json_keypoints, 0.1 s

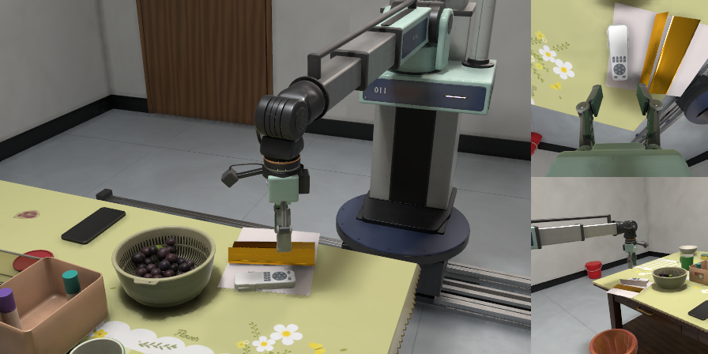R 863 -85 107, 0 0 -100, -90 -43 0, 56. Camera 1691 247 637, -83 -36 -42, -39 92 -2
{"arm": {"points": [862.2, -84.7, 226.8, 897.0, -68.4, 106.8, 828.1, -101.5, 106.7]}}

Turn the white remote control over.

{"arm": {"points": [862.4, -84.8, 256.8, 897.0, -68.4, 136.8, 828.1, -101.4, 136.8]}}
